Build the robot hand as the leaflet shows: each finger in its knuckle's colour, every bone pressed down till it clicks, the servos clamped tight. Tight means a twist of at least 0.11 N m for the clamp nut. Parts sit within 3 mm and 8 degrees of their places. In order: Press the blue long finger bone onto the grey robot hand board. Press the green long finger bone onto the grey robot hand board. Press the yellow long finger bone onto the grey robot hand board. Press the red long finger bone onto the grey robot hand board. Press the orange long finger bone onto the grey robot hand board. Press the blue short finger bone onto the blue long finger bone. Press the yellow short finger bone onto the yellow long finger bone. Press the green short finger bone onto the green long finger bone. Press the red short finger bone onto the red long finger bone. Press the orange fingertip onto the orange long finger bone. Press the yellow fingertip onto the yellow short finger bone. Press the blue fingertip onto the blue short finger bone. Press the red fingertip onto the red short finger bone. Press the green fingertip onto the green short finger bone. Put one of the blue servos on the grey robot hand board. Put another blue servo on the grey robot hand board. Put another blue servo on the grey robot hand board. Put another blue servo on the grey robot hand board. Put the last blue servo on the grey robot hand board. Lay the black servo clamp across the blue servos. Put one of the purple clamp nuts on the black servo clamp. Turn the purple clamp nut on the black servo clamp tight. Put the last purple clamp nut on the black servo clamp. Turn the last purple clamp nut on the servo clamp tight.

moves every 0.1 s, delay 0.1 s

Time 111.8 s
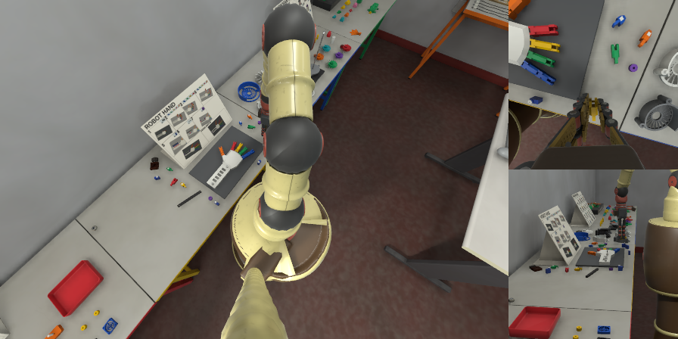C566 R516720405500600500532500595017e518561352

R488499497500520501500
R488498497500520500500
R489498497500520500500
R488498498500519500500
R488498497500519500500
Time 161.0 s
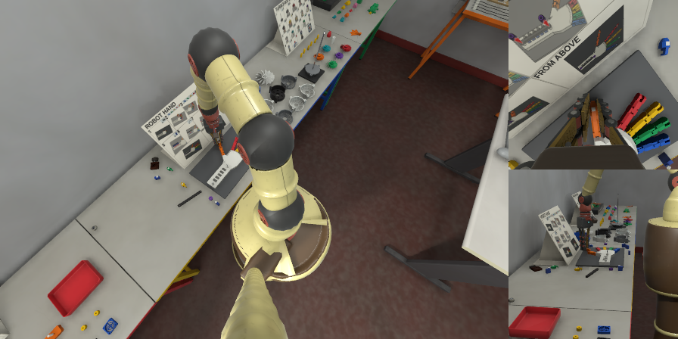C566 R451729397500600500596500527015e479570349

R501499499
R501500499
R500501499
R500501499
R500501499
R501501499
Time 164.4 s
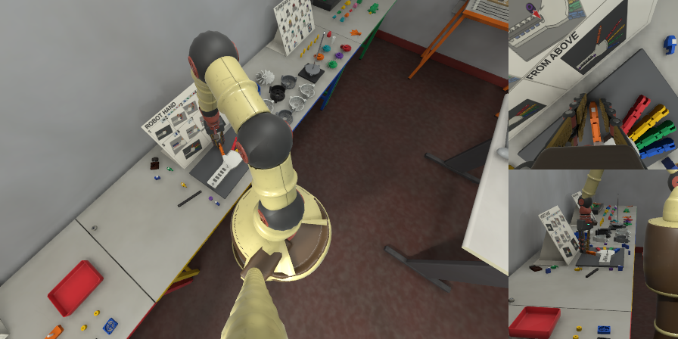C566 R451731396500600500596500528027e479572350

R482478473500492500500
R474486465500489499500
R471492462500488499500
R472496460499488500500
R473496460499488500500
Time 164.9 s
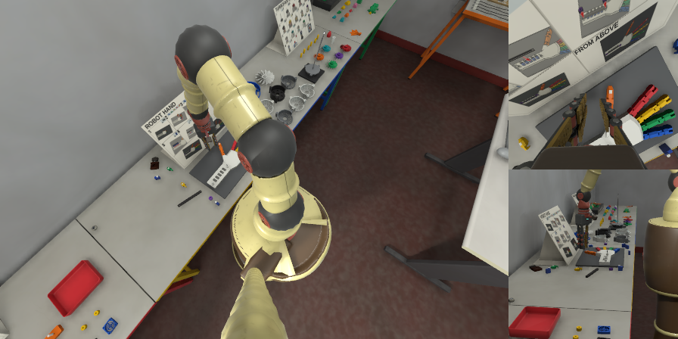C566 R442722385500600501591499541027e475564340

R473496460499488500500
R471496461500488500500
R471497461500488501500
R471497462499488501500
R472497463499488501500
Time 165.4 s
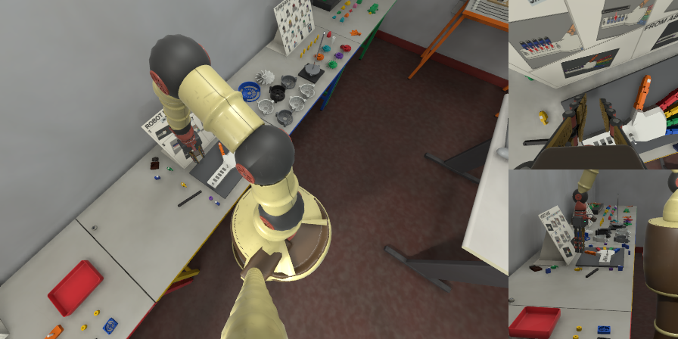C566 R427721365501600501581499559028e466561328

R472498464499489500500
R472500463499490500500
R471501463499491501500
R472502462499492501500
R475504465499493501500
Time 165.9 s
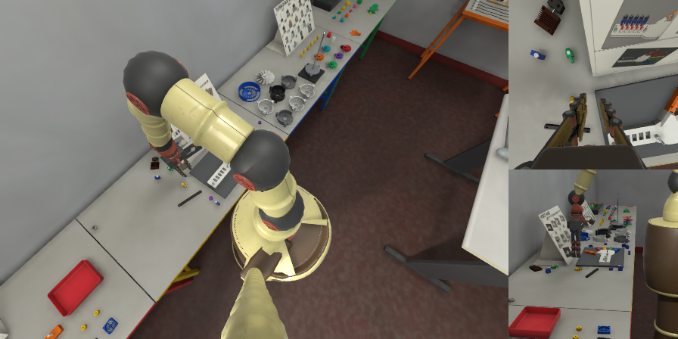C566 R412721347501600501568499573027e458562318

R484509477499495501500
R493513490
R500509499
hold
hold
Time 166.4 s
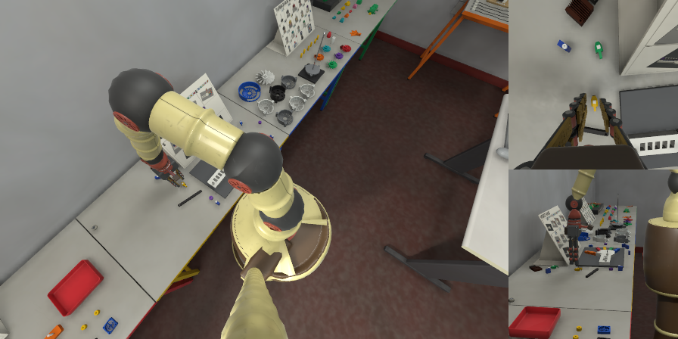C566 R405726337500600500563499578028e452566314

hold
hold
hold
hold
hold
R502499501
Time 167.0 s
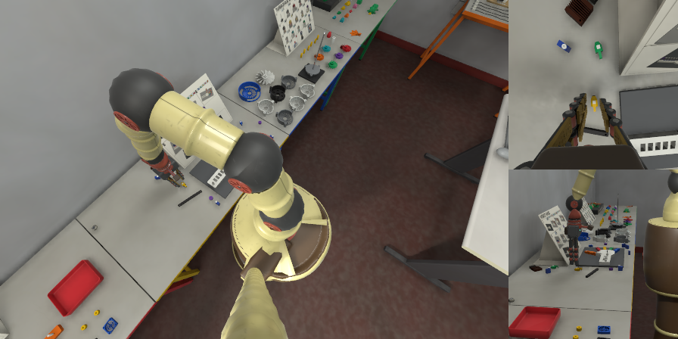C566 R405726337500600500563500578027e452565314

R503499501
hold
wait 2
R501499501500499500500
R501502501
R501504502500498500500
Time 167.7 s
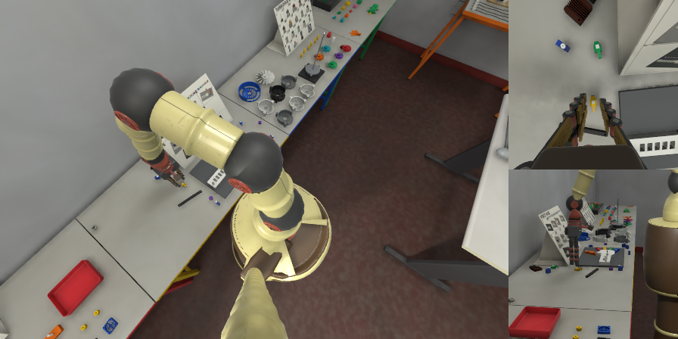C566 R405726337500600500563500578027e452566314

R501505501
R500504501
R501505500500499500500
R501505500
R501505500
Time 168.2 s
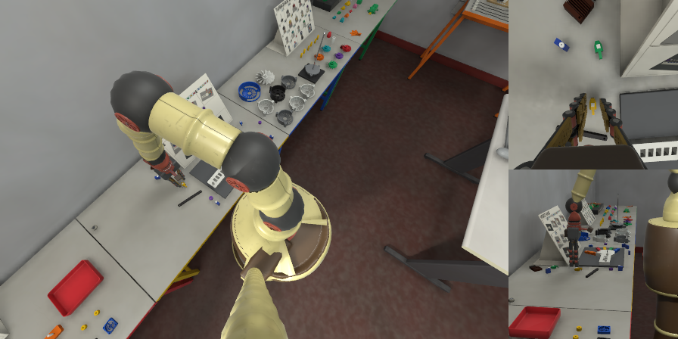C566 R405729338500600500561500579027e451568315

R501504500
R501504500
R501504500
R501505500
R501504500
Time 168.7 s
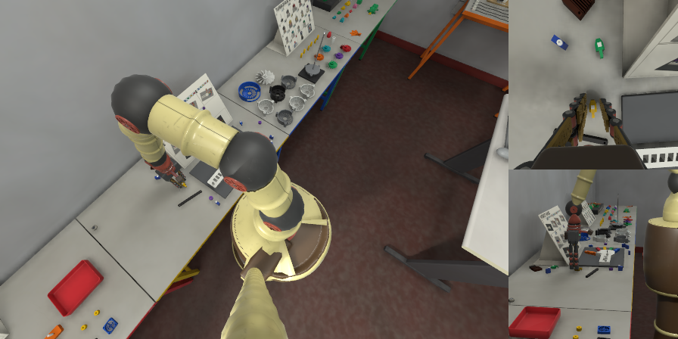C566 R405732338500600500561500579027e449570316

hold
R501499501
hold
hold
hold
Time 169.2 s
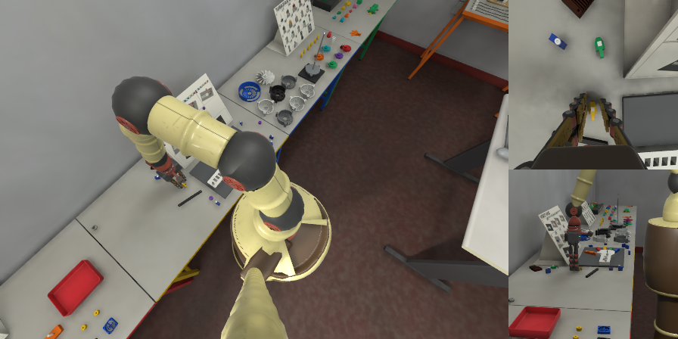C566 R405734338500600500561500579027e449571316

hold
R500499499
R500500499
R500500500
hold
R500499500
hold
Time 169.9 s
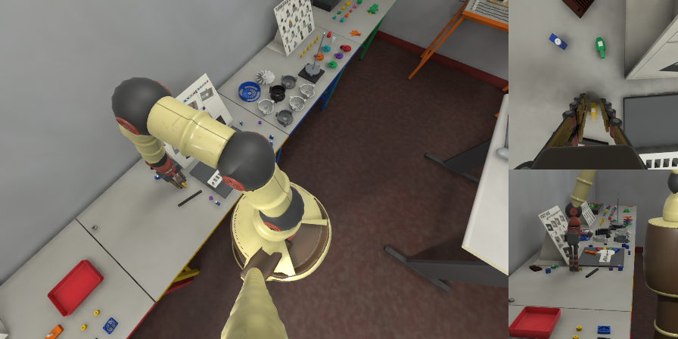C566 R405734338500600500561500579027e448572316

hold
hold
R502498500500500500473
hold
hold
hold
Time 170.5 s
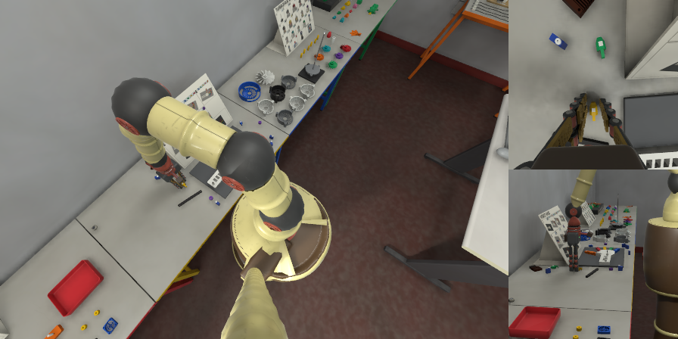C566 R405735338500600500561500579023e448572316

hold
hold
hold
hold
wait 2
R501488500
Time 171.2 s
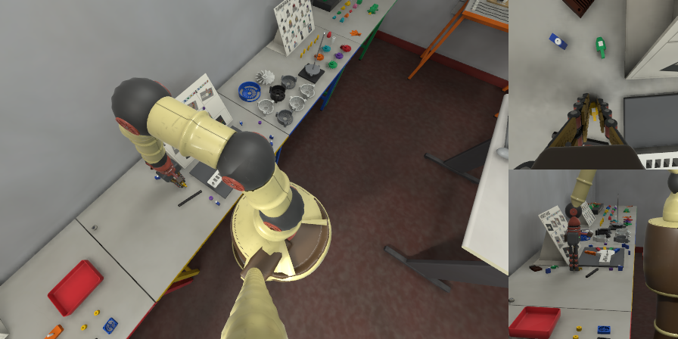C566 R405735338500600500561500579015e448572316

R503478502500501501500
R511470509501505501500
R523471516500510500500
R531476523500515500500
R535484527500518500500
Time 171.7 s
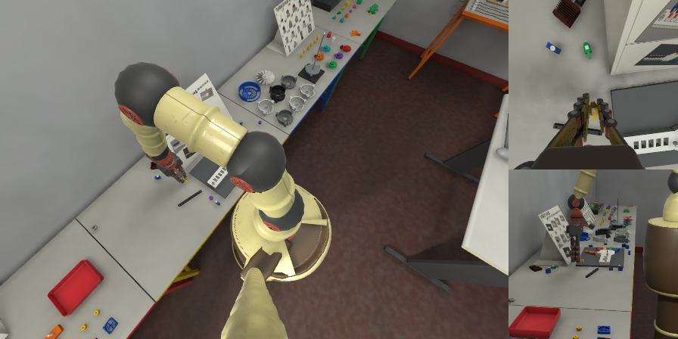C566 R410724342499600501568500574015e455564316

R537490529500519499500
R537491530500519500500
R537492530500519500500
R537493530500519500500
R538496530500519499500
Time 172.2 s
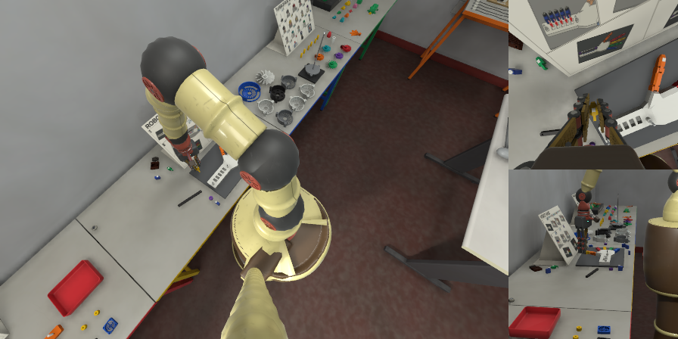C566 R428719356499600500588501548015e467558323

R538498532501519499500
R538500532501519499500
R537501531501520499500
R538501530500520499500
R538502529500519499500
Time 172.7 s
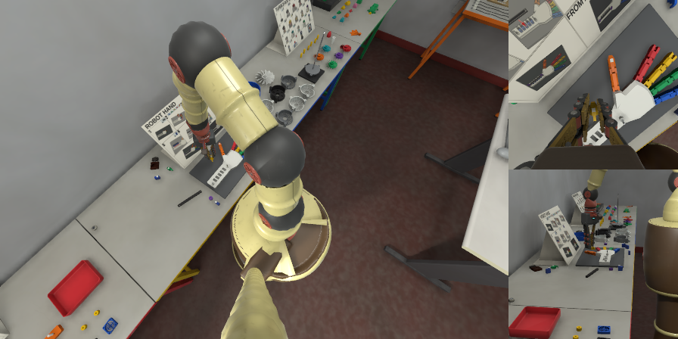C566 R446719372499600500599501515015e477557332

R539501529500519500500
R539500529501519500500
R538498530501519499500
R537498530501519499500
R536498530500520499500
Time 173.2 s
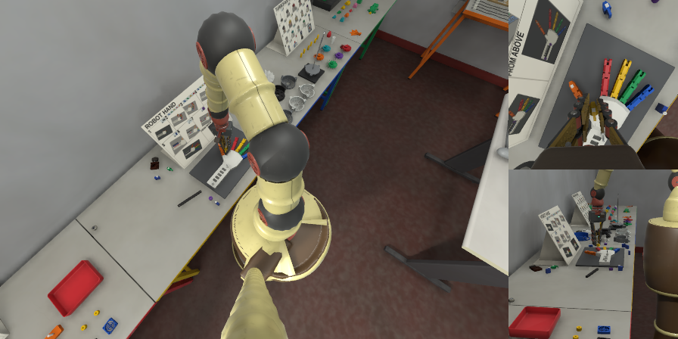C566 R465720387499600500598501482015e488559340

R536499530500519499500
R537501530500518499500
R537505530500517499500
R536509530500516500500
R533511529500513500500
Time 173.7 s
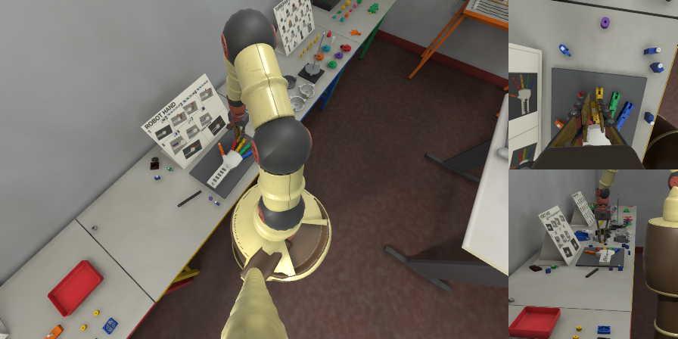C566 R483721402499600499588500452015e498562349

R522513519501508499500
R510512508501504499500
R501508500
hold
hold
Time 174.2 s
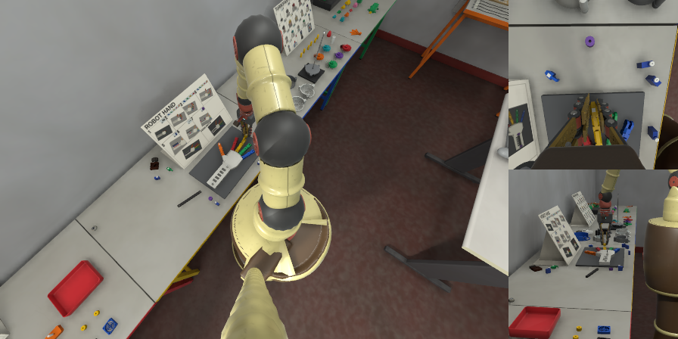C566 R491727409499600499582500443015e503568356

hold
hold
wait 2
R499498498
hold
R499498498
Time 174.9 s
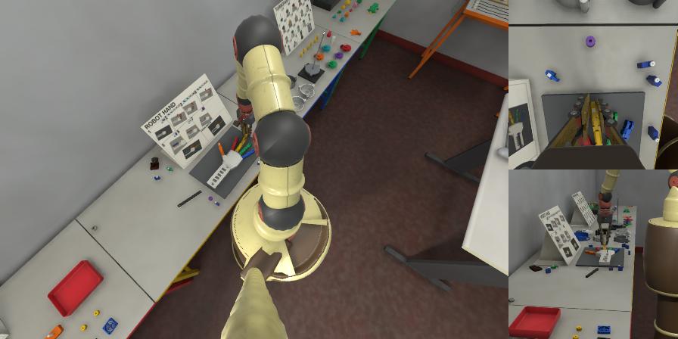C566 R491727409499600500582500443015e503568356

hold
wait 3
R500499499
hold
R501500499
hold
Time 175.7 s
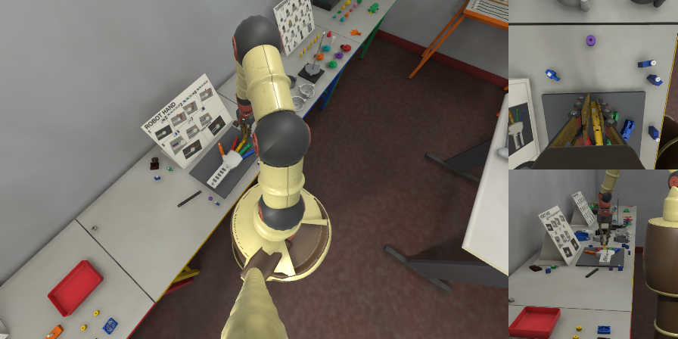C566 R491728408499600500582500443015e503568356

R502500498
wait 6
R501498499
R501499499
hold
R500500499
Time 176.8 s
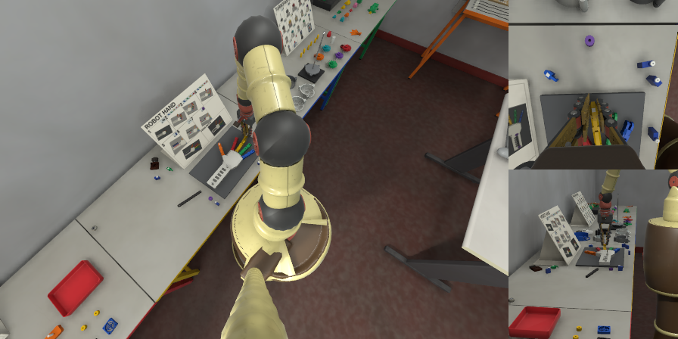C566 R491728408499600500582500443015e503569356

R500500499
R500501499
R500501499
R500501499
R500501498
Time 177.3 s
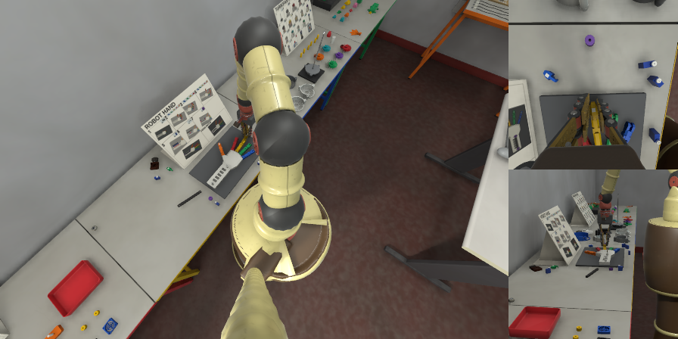C566 R491729409499600500582500443015e503569357

R501501498
hold
R500501499
R500501499
R500501498
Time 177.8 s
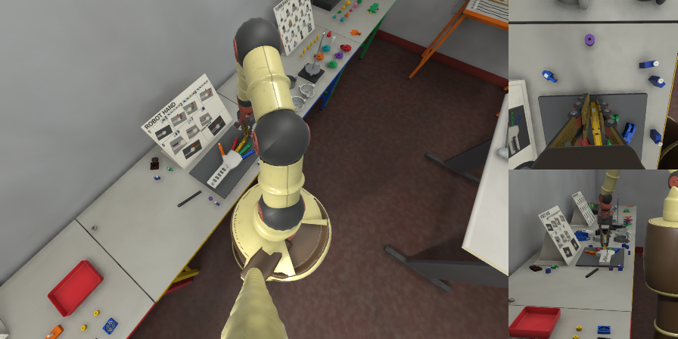C566 R491730409499600500582500443015e503570357

R501500498
R501500498
R501501498
R501501498
R501501498
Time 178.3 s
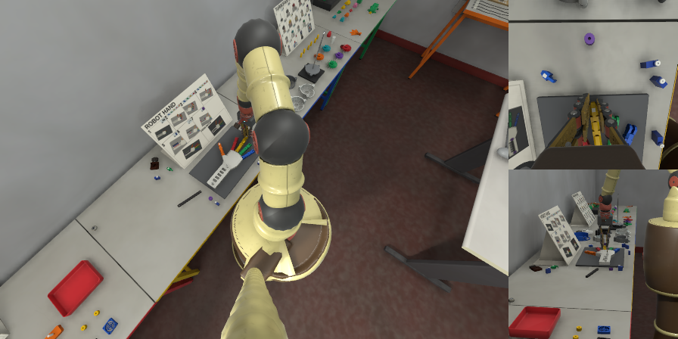C566 R491731408499600500582500443015e503571358

R500501498
R500502498
R500498499
hold
hold
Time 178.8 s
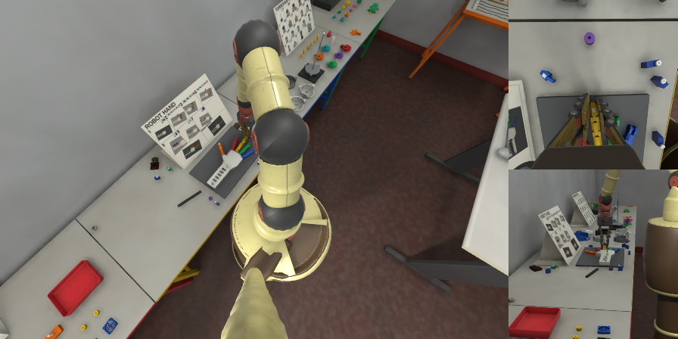C566 R491732409499600500582500443015e503571358

hold
hold
hold
R501498498500500500514
R501498498500500500510
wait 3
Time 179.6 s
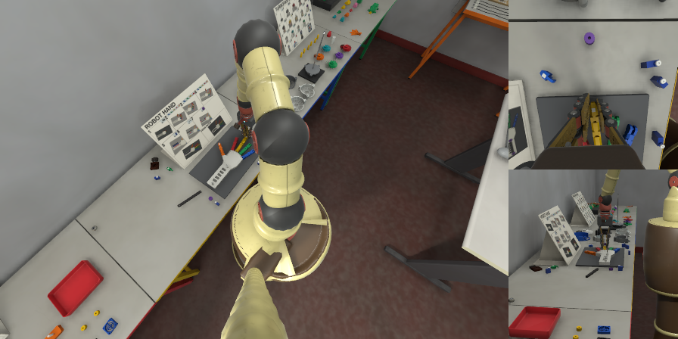C566 R491732408500600499582500443018e503571358

hold
hold
hold
R500488499
R499478501501498500500
R495473509501492500500
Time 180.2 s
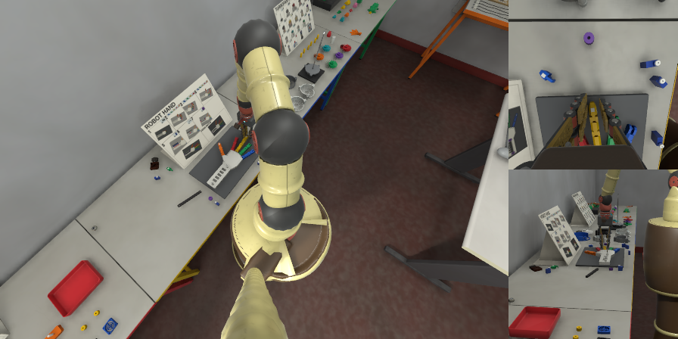C566 R491731408500600499582500443025e503570357

R492479515500486500500
R490487523500482500500
R491494524500481500504
R491496524500480500500
R491496523500480500500
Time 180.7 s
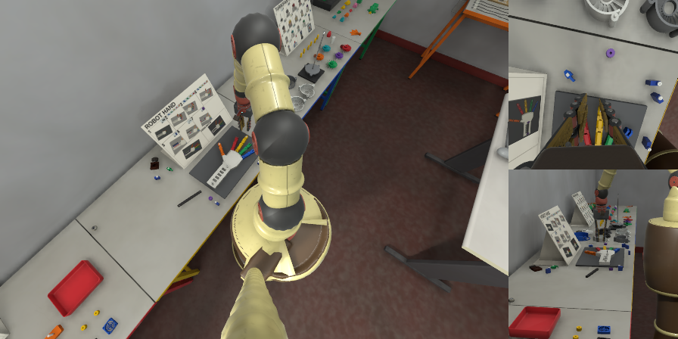C566 R488722417500600500593500464025e502568357

R490497522501480500500
R490498523501480500504
R490498522501480500500
R489497524501481500497
R490499524501481500500
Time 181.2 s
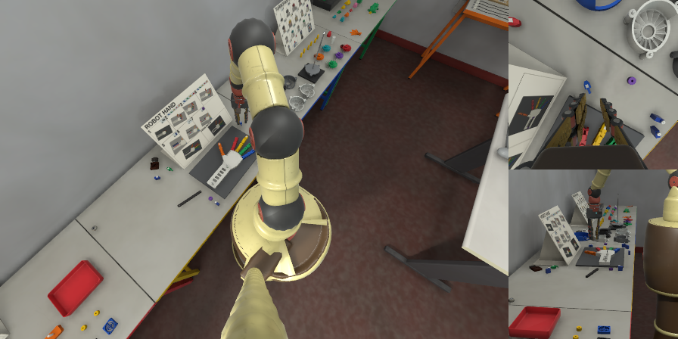C566 R483722429500600500600500498029e499573362

R492503522501482500500
R495508515501487500507
R497511505
R499508500
R500501499501500500500
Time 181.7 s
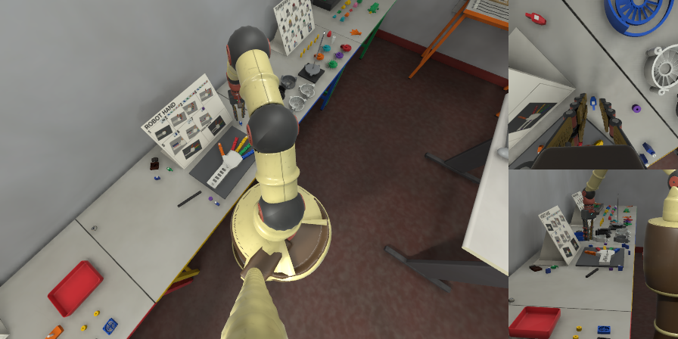C566 R479725437500600500597500523026e497580367

hold
hold
hold
R500499499
hold
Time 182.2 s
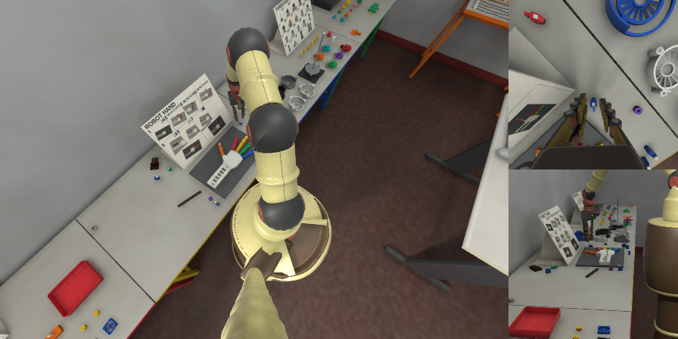C566 R479726438500600501597500523026e497580367

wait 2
R500499499
R500502499500501500500
R500504499
R500505500500502500500
R500504500
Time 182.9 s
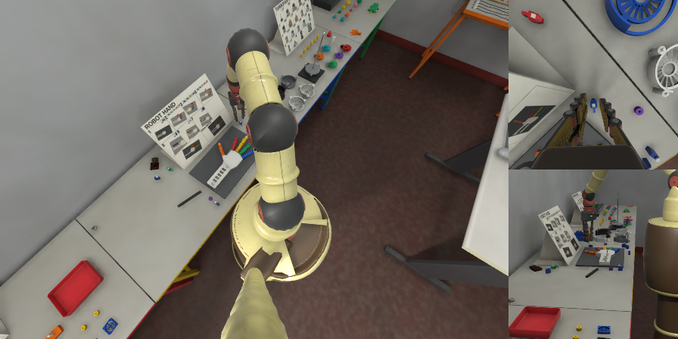C566 R479728438500600500597500522026e497582368

R500504499
R500503499
R500503499
R500503499
R500504499
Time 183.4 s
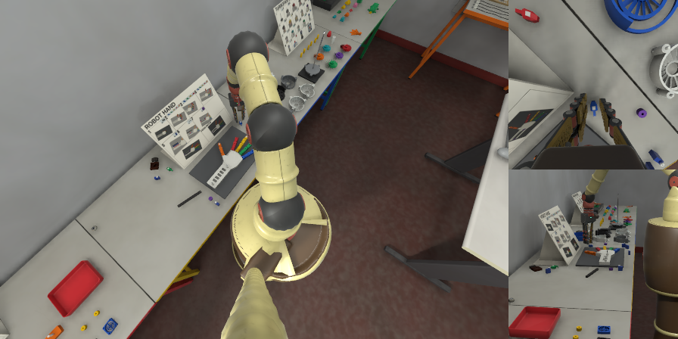C566 R479730438500600500598500521026e497584369

R500504499
R500503499
R500502499
hold
hold
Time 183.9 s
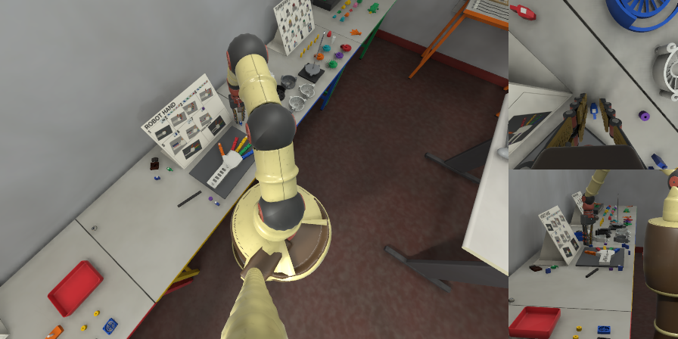C566 R479733438500600500598500521026e497586370

hold
R500498498
R500499498
R501500498
R501501498
R501501498
R501500498
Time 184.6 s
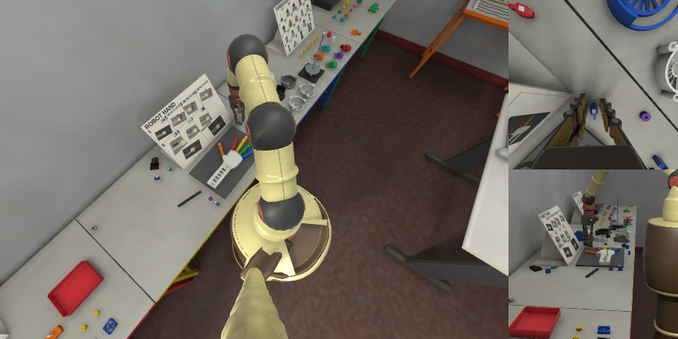C566 R479734438500600500598500521026e497586370

R501500498
hold
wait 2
R500498499500500500474
hold
hold
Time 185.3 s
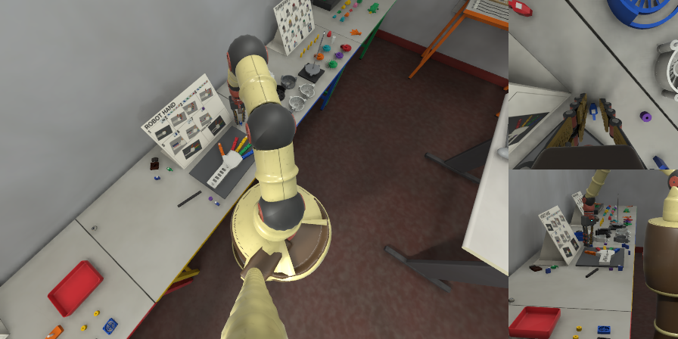C566 R479735438500600500598500521026e497587370

hold
hold
hold
hold
hold
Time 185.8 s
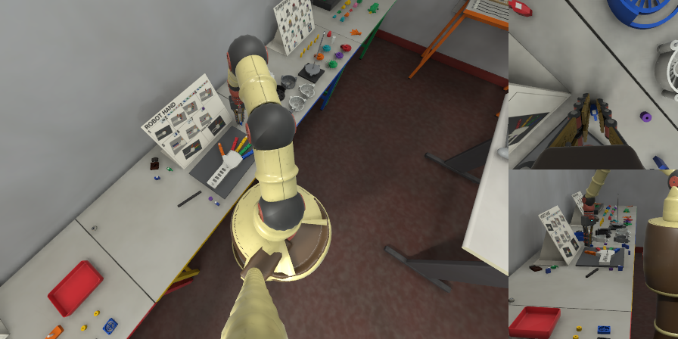C566 R479735438500600500598500521014e497587370

hold
hold
R500488499
R501477497500502500500
R505471490501507500500
R510475479500513500500
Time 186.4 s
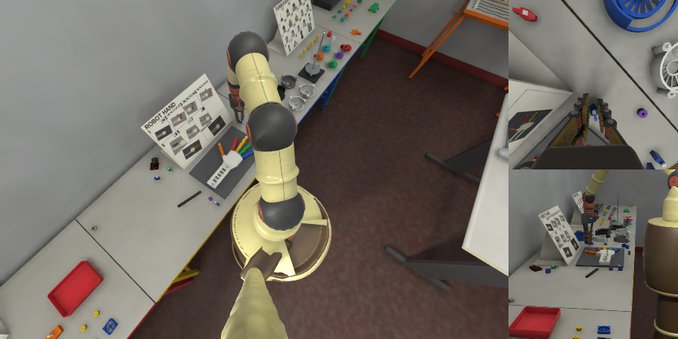C566 R480729437500600501598500519014e497584368

R513484473500518500500
R513492472500520500500
R514498471499521500500
R514498471499521500500
R515497471499521500500
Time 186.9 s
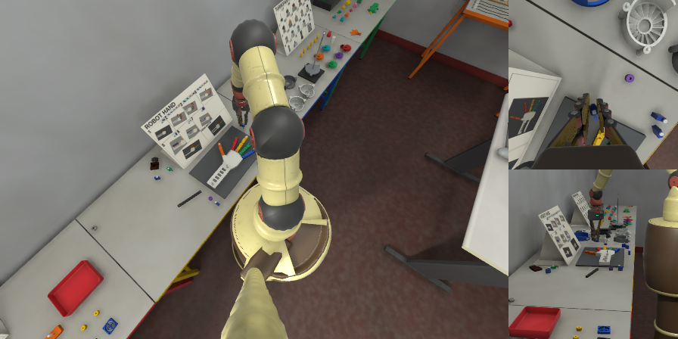C566 R486725425500600501599500487014e500573362

R514498471500520500500
R514498471500520500500
R514498470500520500500
R515498470500521500500
R515498470499521500500
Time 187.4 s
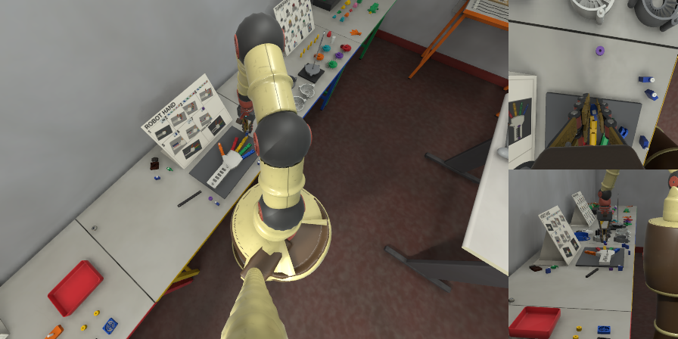C566 R493724411500600501588500453014e504567356

R514497471499520500500
R514497472499520500500
R514498472500520499500
R515498472500521499500
R515500471500521500500
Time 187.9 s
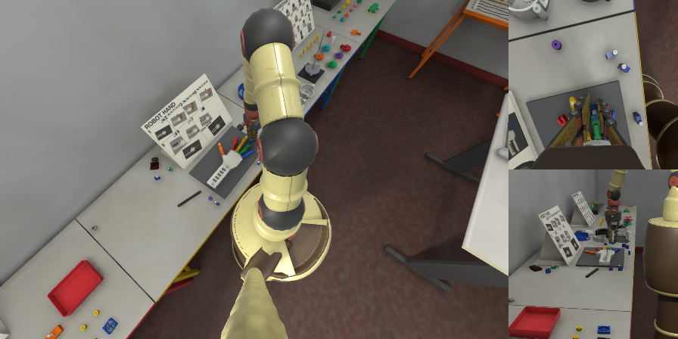C566 R500724397500600501566500425014e507562350

R515502473500519500500
R510506480499513500500
R505509489499507500500
R501507496
hold
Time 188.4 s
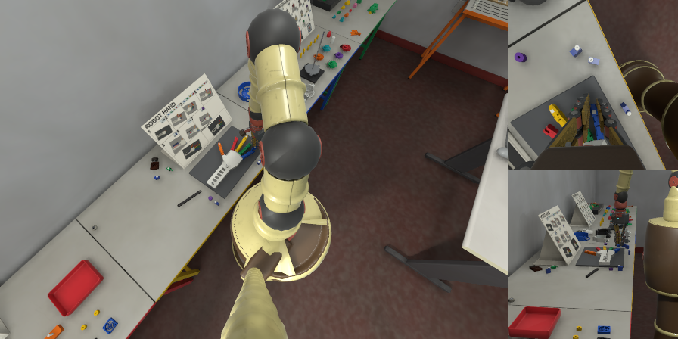C566 R505727388500600500546500411014e510561348

R500498499501500500500
hold
hold
hold
hold
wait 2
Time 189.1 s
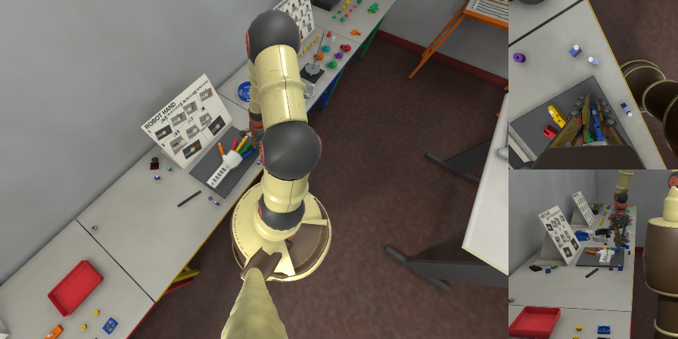C566 R505727388500600500546500411014e510562348

R501499498
R501500499
hold
R500500499
hold
hold
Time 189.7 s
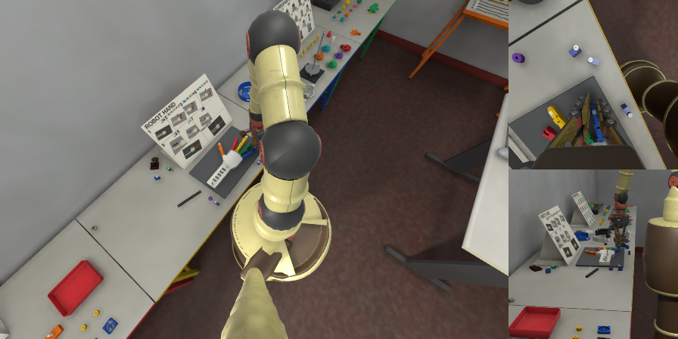C566 R505728388500600500546500411014e510562348

hold
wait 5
R501499498
R501500498
R500501499
R500501499
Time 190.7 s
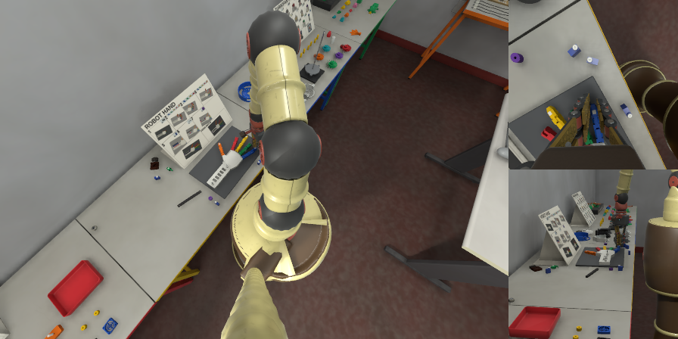C566 R505729387500600500546500411014e510562349

R500501499
R500501499
R500501499
R500501499
R500501499
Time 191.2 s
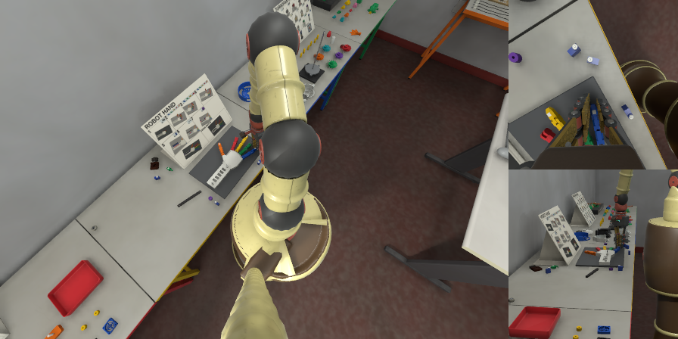C566 R505730387500600500546500411014e510563349

R500501499
hold
R500500498
R500501498
hold
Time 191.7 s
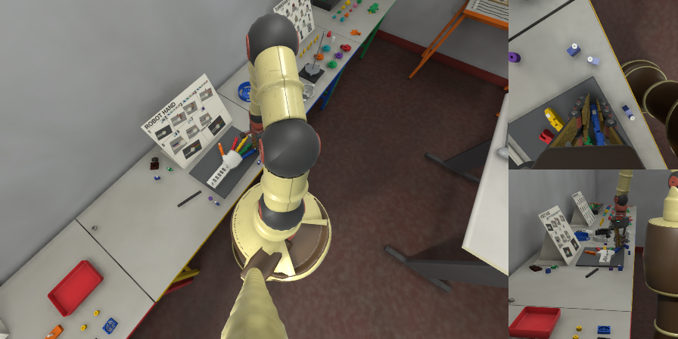C566 R505731387500600500546500411014e510564350

R500501498
R500501498
R500502498
R500501499
R500498499
